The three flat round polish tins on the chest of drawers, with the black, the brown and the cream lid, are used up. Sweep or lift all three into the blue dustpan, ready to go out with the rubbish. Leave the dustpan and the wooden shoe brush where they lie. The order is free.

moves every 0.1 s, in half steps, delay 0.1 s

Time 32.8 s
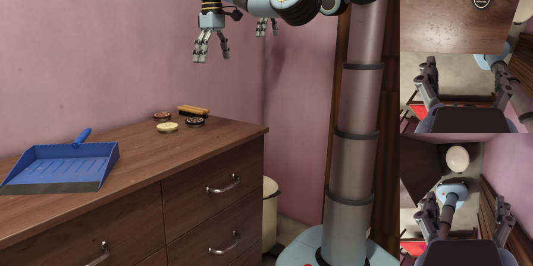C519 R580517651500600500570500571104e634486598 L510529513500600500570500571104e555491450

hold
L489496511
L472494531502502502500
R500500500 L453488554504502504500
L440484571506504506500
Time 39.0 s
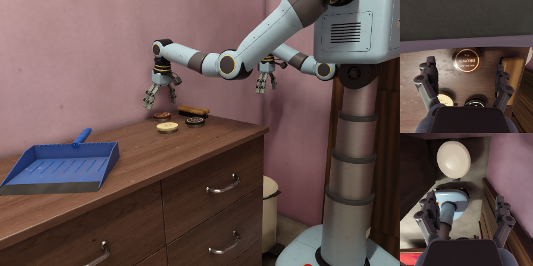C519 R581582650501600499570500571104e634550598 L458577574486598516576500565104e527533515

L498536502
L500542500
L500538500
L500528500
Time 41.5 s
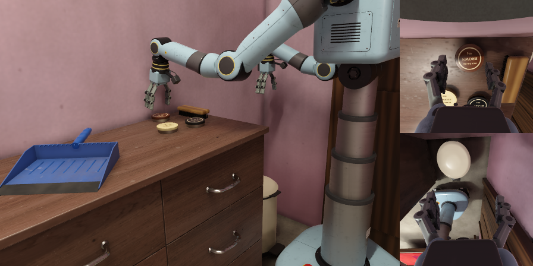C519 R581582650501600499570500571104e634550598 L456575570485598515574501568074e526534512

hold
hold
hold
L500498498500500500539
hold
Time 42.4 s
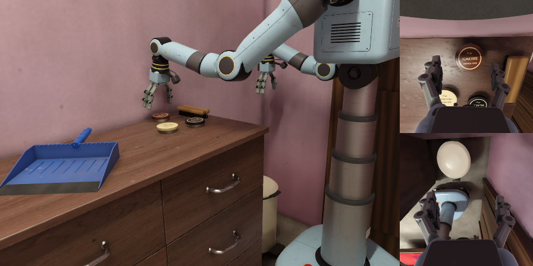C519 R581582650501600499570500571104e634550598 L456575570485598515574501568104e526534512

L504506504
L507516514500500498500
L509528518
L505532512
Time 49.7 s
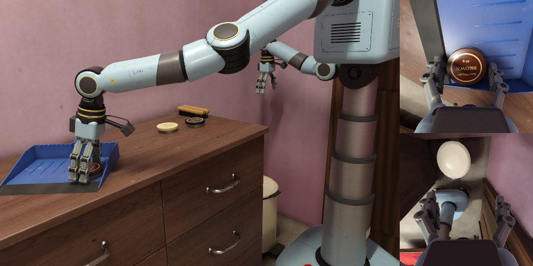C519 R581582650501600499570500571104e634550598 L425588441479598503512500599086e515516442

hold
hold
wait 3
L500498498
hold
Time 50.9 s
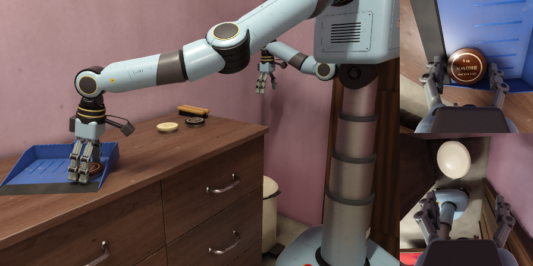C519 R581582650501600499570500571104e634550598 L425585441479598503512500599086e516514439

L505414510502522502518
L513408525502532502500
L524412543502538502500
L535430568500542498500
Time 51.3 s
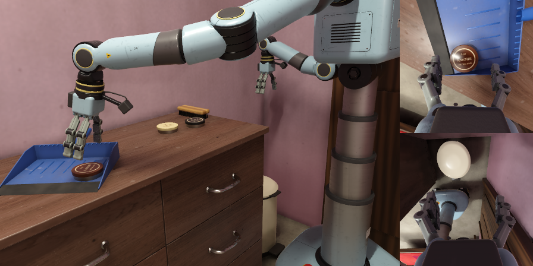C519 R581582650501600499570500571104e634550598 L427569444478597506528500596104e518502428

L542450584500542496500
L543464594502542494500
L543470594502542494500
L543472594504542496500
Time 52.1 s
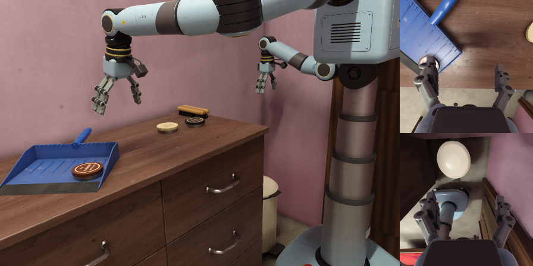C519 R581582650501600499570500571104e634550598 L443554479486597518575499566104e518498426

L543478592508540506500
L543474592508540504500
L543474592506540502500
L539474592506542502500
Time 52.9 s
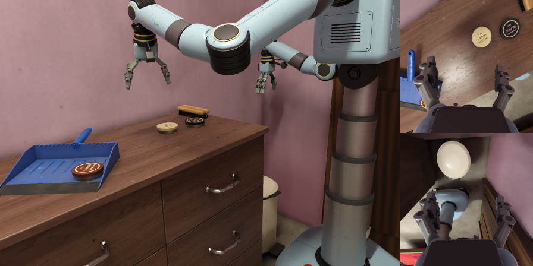C519 R581582650501600499570500571104e634550598 L459545516495595531599500516104e515521449

L540478580504538500500
L533482564502532500500
L526486547502524500500
L515492527502514500500
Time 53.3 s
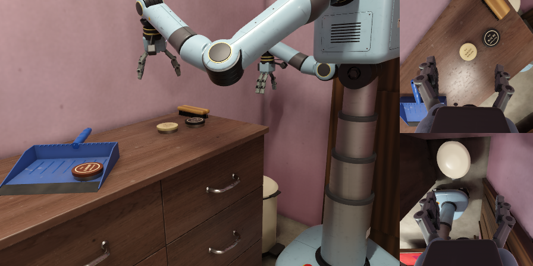C519 R581582651501600499570500571104e634550598 L466541531503594533600500491104e514527465

hold
hold
hold
hold
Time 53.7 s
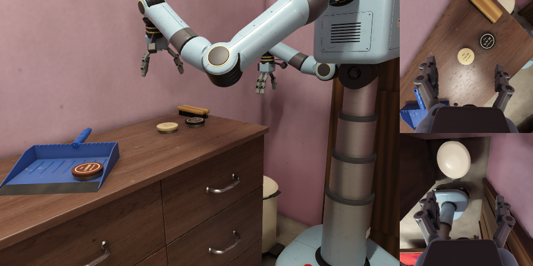C519 R581582650501600499570500571104e634550598 L468540533504594534599500487104e514528466

hold
R500506500e500508502 L500508500e500508502
R500520500e500520502 L500520500e498520502
R500536500e500536500 L502536500e498536502
R500548500e500546500 L500546500e498544498
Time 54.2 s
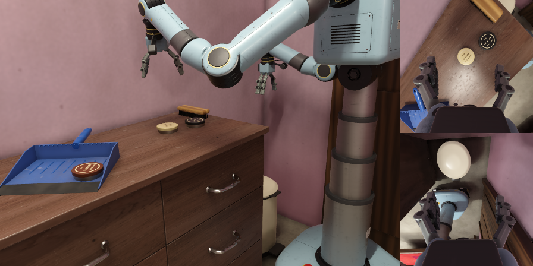C519 R581585650501600499570500571104e634554598 L467543533504594534599500487104e514531466

R502560498e502552498 L500556500e500550498
R502564498498500498500e502552498 L500554498500500498500e500548498
R502560496e500550500 L502550498e498546498
R502554498498500498500e500548500 L502544500e496544498
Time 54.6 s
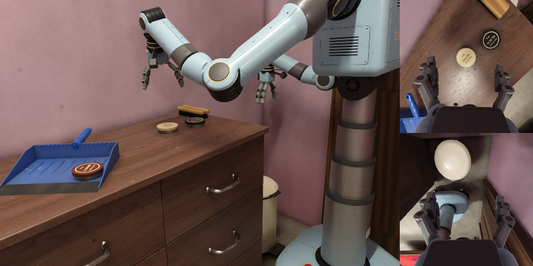C519 R581597650502600498570500571104e634564598 L467554533505594534599499487104e514541465

R504554496e502550500 L502544500e498544498
R504556496498500498500e502550500 L500542500e496544498
R504560496498500498500e502552500 L500546500e496546496
R504558496498500498500e500552500 L500544500e496546498
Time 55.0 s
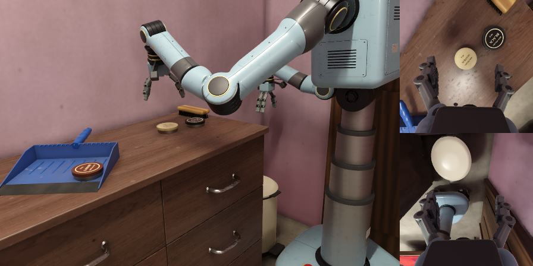C519 R582609650503600497570500571104e634574598 L468563533505594534599499487104e513550465

R504562496498500498500e502552500 L500546500e496546496
R504558496498500498500e500550500 L500542500e496544496
R504558496496500498500e500550500 L502542500e496542494
R504552496e500550500 L502538498e494540494
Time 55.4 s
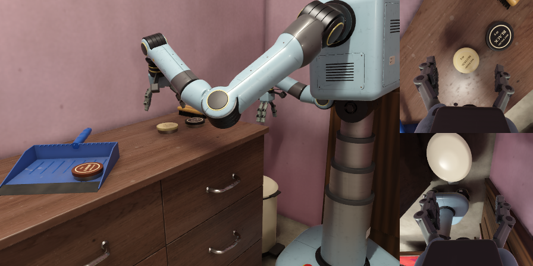C519 R582621649505600495570500571104e635584598 L467572533505594534599499487104e512559464

R504542496498500498500e498550502 L500530498e490538495
R504524496e498532500 L500516500500500502500e492524498
L500502500
R500500500
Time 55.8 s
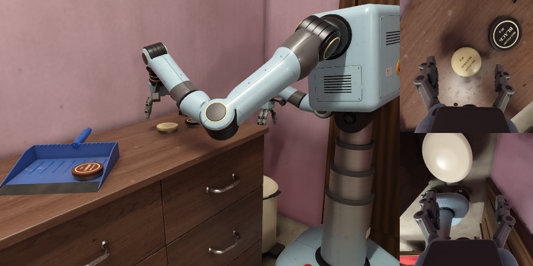C519 R583628648506600494570500571104e635591598 L467577533504594534599500487104e511564463

hold
hold
hold
L504516500
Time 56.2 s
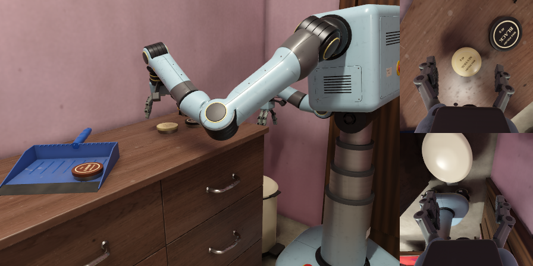C519 R583628648506600494570500571104e634591598 L467577533504594534599500487104e511564463

L504534500500498500500
L504544502
L502538502
L502530500
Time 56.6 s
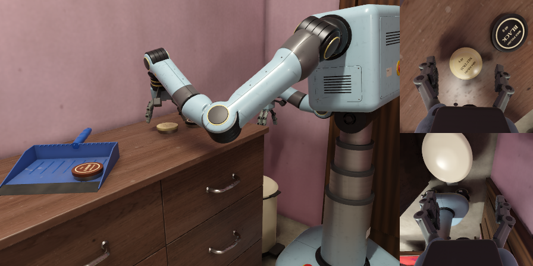C519 R583628648506600494570500571104e635591598 L468583534504594534599500488104e513566462

L502522498500500500460
L502514498500500500460
L500508500500500500460
L500504500500500500467
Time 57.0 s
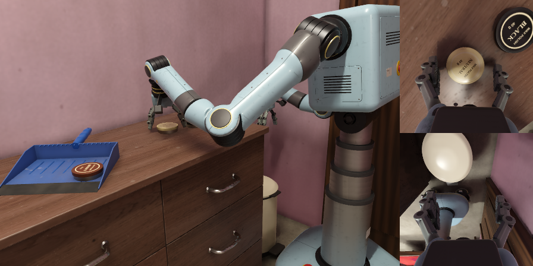C519 R583628648506600494570500571104e635591598 L468587533504594534599500488088e514568461

hold
hold
hold
hold
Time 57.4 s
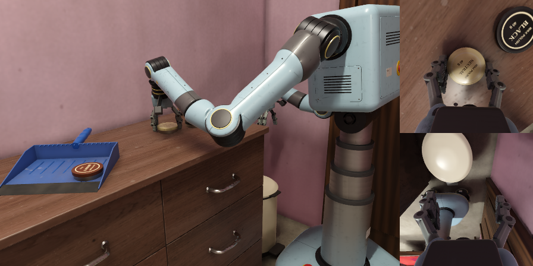C519 R583628648506600494570500571104e635591598 L468588533504594534599500488073e515568461

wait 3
L500502498
hold
hold
L502478498
L500452496
L494428492500496500500
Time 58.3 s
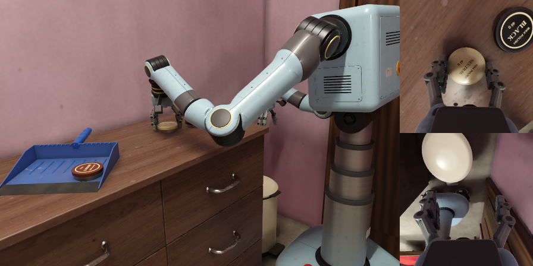C519 R583628648506600494570500571104e634591598 L468584533504594534599500488073e513566461

L491426486500494500500
L493448488
L496478494500498500500
L500498500
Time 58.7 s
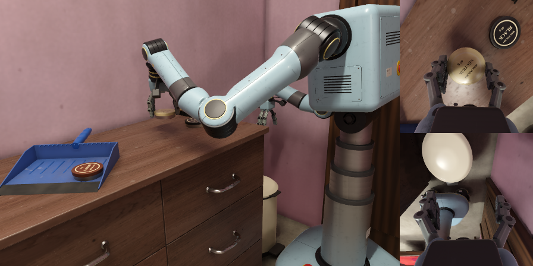C519 R583628648506600494570500571104e635591598 L467573531503594534600500491072e510561460

hold
hold
L489482481500496500500
L474470463500490500500
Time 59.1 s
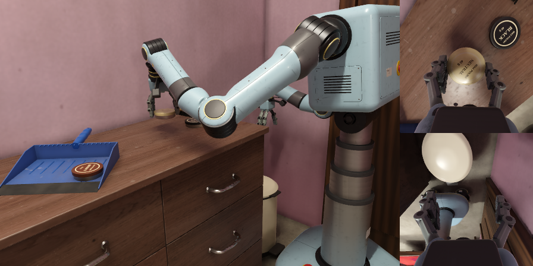C519 R583628648506600494570500571104e635591598 L466573530503594534600500492073e509560460

L453470436500486500500
L442482419500484500500
L433492404500482500500
L433496400500482500500
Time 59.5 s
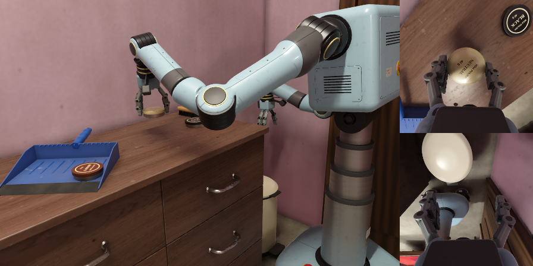C519 R583628648506600494570500571104e635591598 L455569515500594534600499502072e508549447

L431498400500482502500
L431500400500482502500
L431500402500482502500
L433500402500482502500
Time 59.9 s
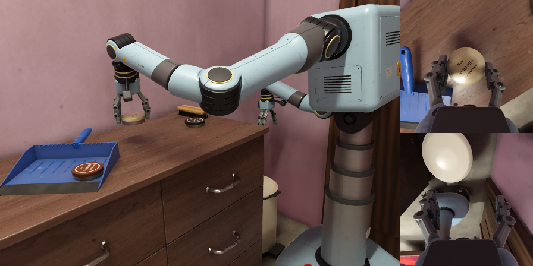C519 R583628648506600494570500571104e635591598 L441569496496594534599499514072e510537437

L433498402498482502500
L431500402498482502500
L431500402498482502500
L433504404498482500500
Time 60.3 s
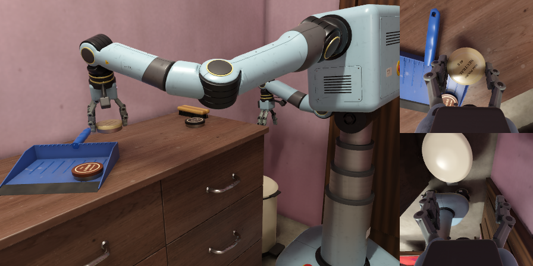C519 R583628648506600494570500571104e635591598 L428569476491594534596499526072e508535439

L436512411498482502500
L444524425498482502500
L462538450498486502500
L479540475498490500500
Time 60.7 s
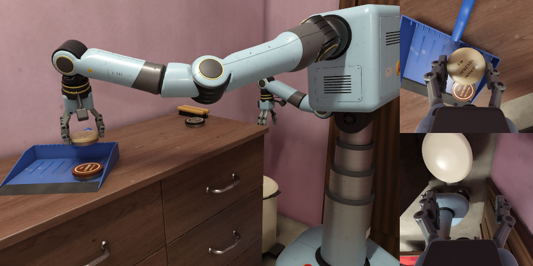C519 R583628648506600494570500571104e635591598 L417573460488593534593499537072e502533449

L492528492
L498510500
hold
hold
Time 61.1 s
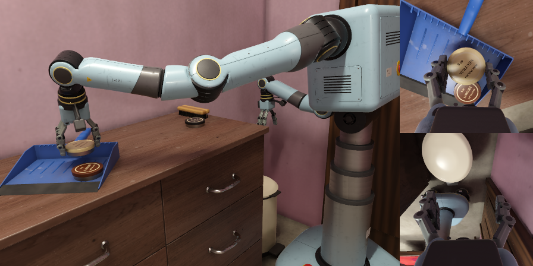C519 R583628648506600494570500571104e635591598 L416577459487594532592500539073e502534450

hold
hold
hold
L500496502
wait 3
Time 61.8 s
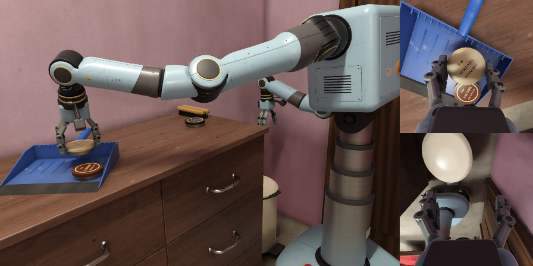C519 R583628648506600494570500571104e635591598 L416577460487594532592499539073e502534450

L500516498
L498532496498500500500
L498542496
L496536496
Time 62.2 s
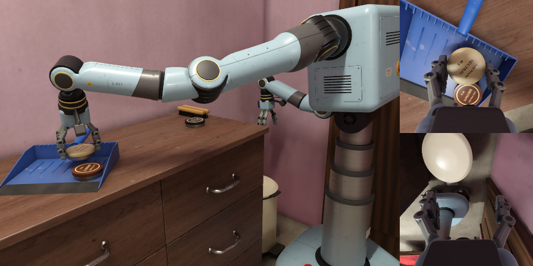C519 R583628648506600494570500571104e635591598 L415582459487594532592499539073e501535452

L498528496
L498520498
L500512500
L500506500500500502514
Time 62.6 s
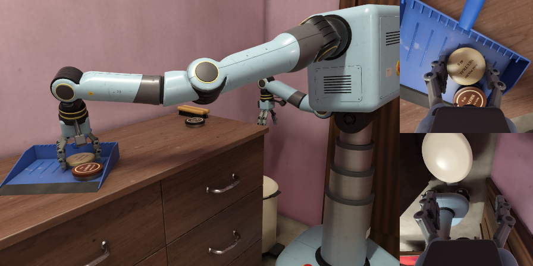C519 R583628648506600494570500571104e635591598 L415587459487594531592500539073e501536453

hold
hold
hold
hold
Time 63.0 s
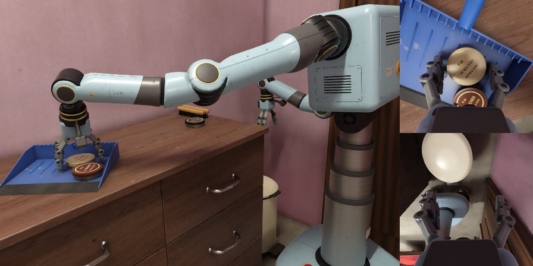C519 R583628648506600494570500571104e635591598 L415587459486594531592500539087e502537452

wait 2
L500474498
L502448500500500498500
L510420508
L521412521502500500517
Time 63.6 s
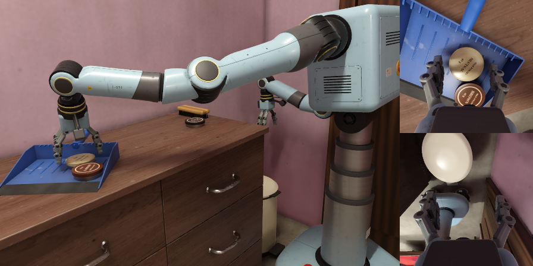C519 R583628648506600494570500571104e635591598 L415579459487594531592500539087e501534451

L538428540504500502500
L557456559504502502500
L572480578498504496500
L580486586492504492500
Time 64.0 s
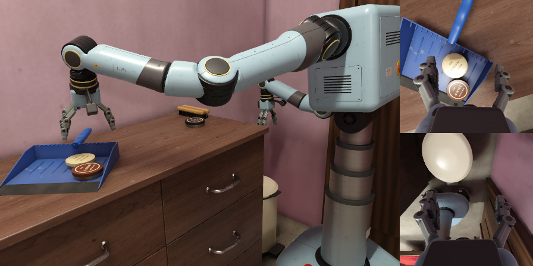C519 R583628648506600494570500571104e634591598 L425568469486594531592501539104e509533436

L581490592493504488500
L581494592495504484500
L580496590499504486500
L577496592501502490500
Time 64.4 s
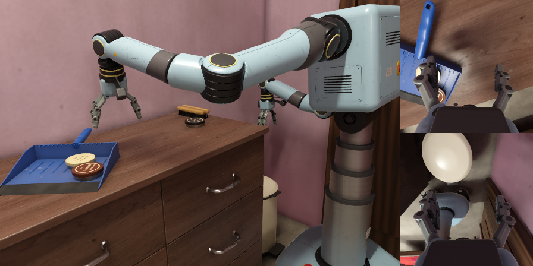C519 R583628648506600494570500571104e635591598 L440567488494596526593496537104e510533434

L580494590502502494500
L580494590504504496500
L582498588506504500500
L582500588510504503500
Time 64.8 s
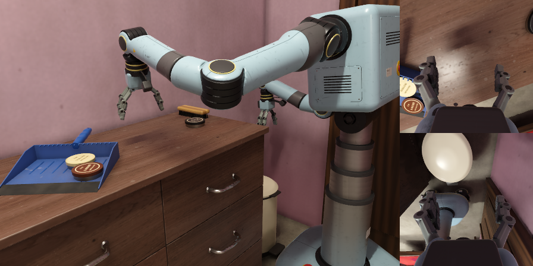C519 R583628648506600494570500571104e634591598 L456566505495596527593494536104e511536435

L584502590514502507500
L581504592519502511500
L579506592519504513500
L578506590517504513500
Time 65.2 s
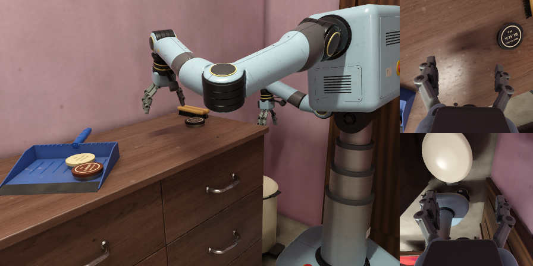C519 R583628648506600494570500571104e634591598 L472567523488593536594498534104e512538434

L575504592514504507500
L576504590510502503500
L570510584506502500500
L562524573504502500500
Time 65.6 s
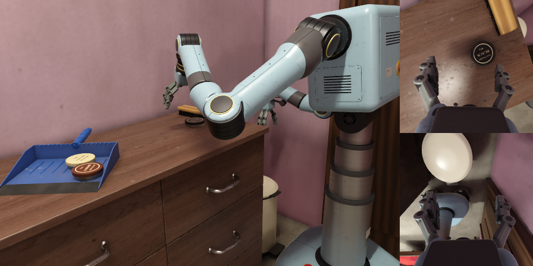C519 R583628648506600494570500571104e634591598 L486568540485589543594500533104e514564454

L544538550502504500500
L525546527
L510534508
L504516500502500500500
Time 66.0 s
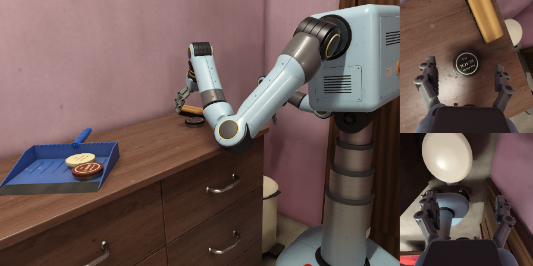C519 R583628648506600494570500571104e634591598 L492576547486589544595499531104e522577466

hold
hold
L500498500
L500504500
L500520502500500502500
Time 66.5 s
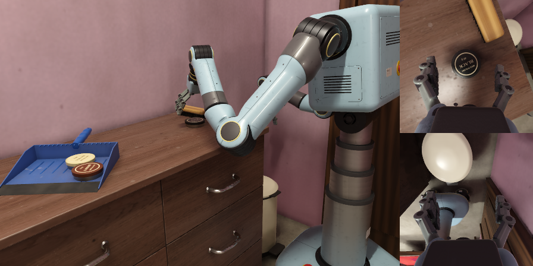C519 R583628648506600494570500571104e635591598 L492576547486588545595499531104e522577464

L502534502
L502540502
L500536500
L500530500
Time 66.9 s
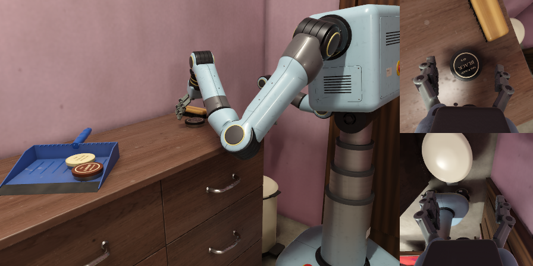C519 R583628648506600494570500571104e635591598 L492583548485588545595500531104e526580463

L500520500500500500460
L500512502500502500460
L500506502500502500460
L500502500500500500463
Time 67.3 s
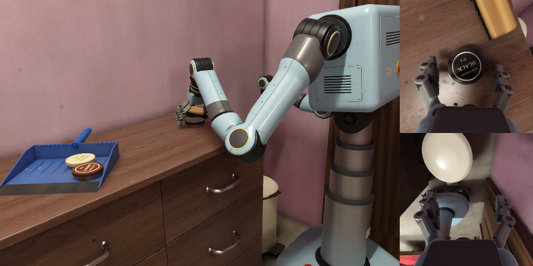C519 R583628648506600494570500571104e635591598 L492587548486588545595500530093e528582463

hold
hold
hold
hold
